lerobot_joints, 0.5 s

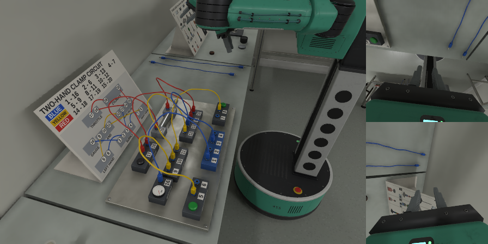R joints 83 29 -85 105 40 -85 -36, 691 -88 249, 70 -6 -71, 67 39 63, 35. L joints 98 33 -104 116 115 -82 78, 409 96 198, -39 -1 -92, 1 -100 1, 28. Torso joints 662. Base. Camera 242 1204 684, 26 -72 -65, -94 -34 -1
{"right_j1.pos": 83.1, "right_j2.pos": 29.2, "right_j3.pos": -84.8, "right_j4.pos": 104.8, "right_j5.pos": 40.3, "right_j6.pos": -85.4, "right_j7.pos": -35.9, "right_grip.pos": 32, "left_j1.pos": 97.8, "left_j2.pos": 33.4, "left_j3.pos": -103.8, "left_j4.pos": 115.8, "left_j5.pos": 114.8, "left_j6.pos": -82.2, "left_j7.pos": 77.8, "left_grip.pos": 25, "t1.pos": 661.6, "forward.pos": 0.0, "left.pos": 0.0, "turn_left.pos": 0.0}

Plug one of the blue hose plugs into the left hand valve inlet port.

{"right_j1.pos": 87.2, "right_j2.pos": 25.9, "right_j3.pos": -90.3, "right_j4.pos": 98.9, "right_j5.pos": 39.2, "right_j6.pos": -79.7, "right_j7.pos": -55.4, "right_grip.pos": 32, "left_j1.pos": 90.1, "left_j2.pos": 28.3, "left_j3.pos": -104.5, "left_j4.pos": 107.4, "left_j5.pos": 119.9, "left_j6.pos": -82.8, "left_j7.pos": 74.5, "left_grip.pos": 27, "t1.pos": 661.6, "forward.pos": 0.0, "left.pos": 0.0, "turn_left.pos": 0.0}
